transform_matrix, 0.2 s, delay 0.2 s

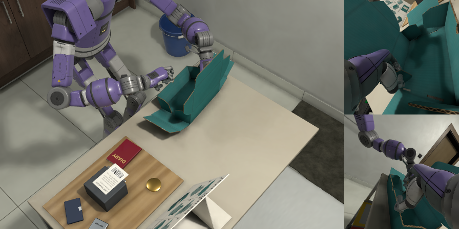R 415 -23 900, 17 50 -85, 25 81 53, 29, tips 16 17 107, 16 78 108, 6 44 74, -10 40 66. L 552 94 839, 17 3 -98, -59 80 -8, 0, tips 14 -37 106, 19 -51 108, 7 -45 58, -10 -43 56. Base. Camera 1220 -1008 2246, -39 49 -78, 80 60 -3
right matrix: -0.953 0.252 0.171 0.415 0.304 0.809 0.503 -0.023 -0.012 0.531 -0.847 0.900; gripper: 0.029; thumb: 0.016 0.017 0.107; index: 0.016 0.078 0.108; middle: 0.006 0.044 0.074; ring: -0.010 0.040 0.066
left matrix: -0.787 -0.592 0.174 0.552 -0.598 0.801 0.026 0.094 -0.155 -0.084 -0.984 0.839; gripper: 0.000; thumb: 0.014 -0.037 0.106; index: 0.019 -0.051 0.108; middle: 0.007 -0.045 0.058; ring: -0.010 -0.043 0.056
base: 0.000 0.000 0.000

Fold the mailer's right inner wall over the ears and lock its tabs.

right matrix: -0.953 0.254 0.166 0.430 0.303 0.810 0.502 -0.019 -0.007 0.528 -0.849 0.864; thumb: 0.016 0.016 0.107; index: 0.016 0.078 0.107; middle: 0.006 0.044 0.075
left matrix: -0.790 -0.597 0.139 0.553 -0.601 0.799 0.018 0.099 -0.122 -0.069 -0.990 0.822; thumb: 0.020 -0.053 0.096; index: 0.023 -0.037 0.097; middle: 0.006 -0.045 0.063
